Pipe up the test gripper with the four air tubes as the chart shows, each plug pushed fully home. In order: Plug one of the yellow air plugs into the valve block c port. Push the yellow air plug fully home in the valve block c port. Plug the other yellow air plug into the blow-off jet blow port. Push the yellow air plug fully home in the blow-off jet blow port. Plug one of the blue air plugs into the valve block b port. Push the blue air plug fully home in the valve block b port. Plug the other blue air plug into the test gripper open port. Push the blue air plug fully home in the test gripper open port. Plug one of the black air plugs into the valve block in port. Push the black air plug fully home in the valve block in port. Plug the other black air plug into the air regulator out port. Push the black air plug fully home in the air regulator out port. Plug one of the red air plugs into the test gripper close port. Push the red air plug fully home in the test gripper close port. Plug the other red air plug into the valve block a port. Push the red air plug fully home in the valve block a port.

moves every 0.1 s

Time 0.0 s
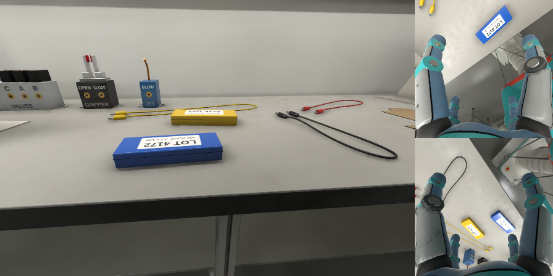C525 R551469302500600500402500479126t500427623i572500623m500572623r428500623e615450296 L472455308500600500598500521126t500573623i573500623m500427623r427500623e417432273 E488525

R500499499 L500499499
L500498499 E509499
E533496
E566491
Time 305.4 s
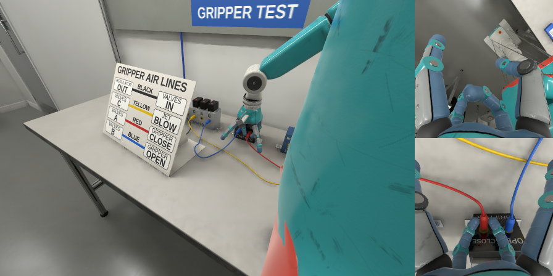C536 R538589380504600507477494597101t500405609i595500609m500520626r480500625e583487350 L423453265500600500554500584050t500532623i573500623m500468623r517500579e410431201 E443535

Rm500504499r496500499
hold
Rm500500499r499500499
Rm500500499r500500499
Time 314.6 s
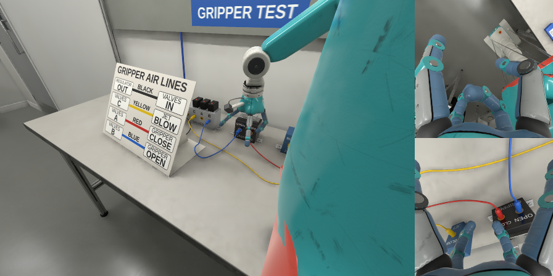C536 R537576371507600504530494595109t500405609i595500609m500528623r472500623e585477350 L423453265500600500555500584050t500532623i573500623m500468623r517500579e410431201 E443535

R502487494500526500500
R503488493500526500500
R503488494500526501500
R503489495500526501500
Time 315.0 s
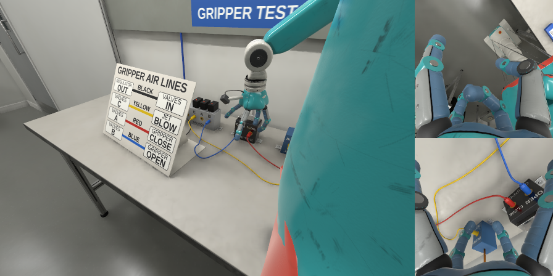C536 R537572369507600501565495576109t500405609i595500609m500528623r472500623e586472350 L423454265500600500554500584050t500532623i573500623m500468623r517500579e410431201 E443535

R503491496500524500500
R504492496499521500500
R503494497500516500500
R502496498500511500500
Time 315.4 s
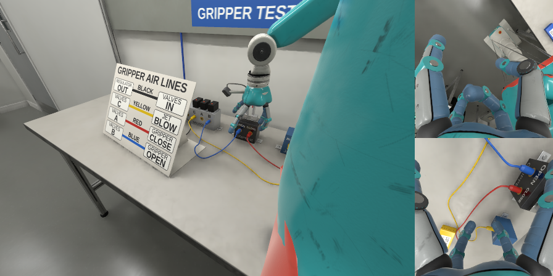C536 R538569367507600498585495552109t500405609i595500609m500528623r472500623e587469349 L423454265500600500554500584050t500532623i573500623m500468623r517500579e410431201 E443535

R502497499500505500500
hold
R501498500500500500500
hold
hold
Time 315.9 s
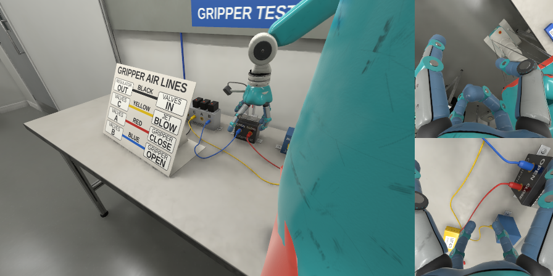C536 R539569367507600498588495548109t500405609i595500609m500528623r472500623e587468349 L423454265500600500554500584050t500532623i573500623m500468623r517500579e410431201 E443535

B496500500
B488500500
B480500500
B471500500
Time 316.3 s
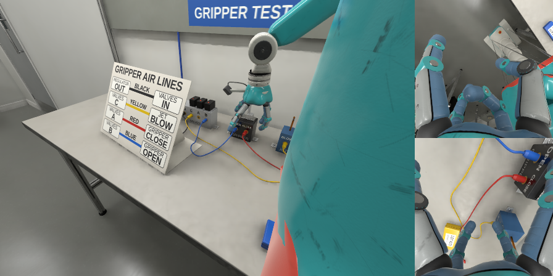C536 R539569367507600498587495548109t500405609i595500609m500528623r472500623e586468350 L423454265500600500555500584050t500532623i573500623m500468623r517500579e410431202 E443535

B463500500
B456500500
R501499499 B449500499
B443500499
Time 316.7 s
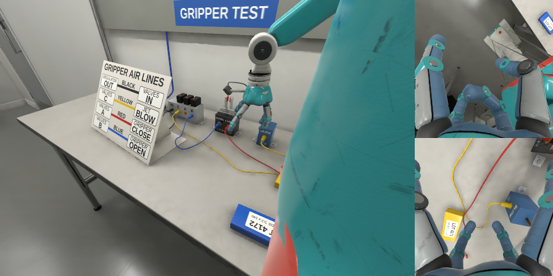C536 R539569367507600498587495548109t500405609i595500609m500528623r472500623e585468351 L423454265500600500555500584050t500532623i573500623m500468623r517500579e408431202 E443535

B438500499
B434500499
B432500499
B430500499
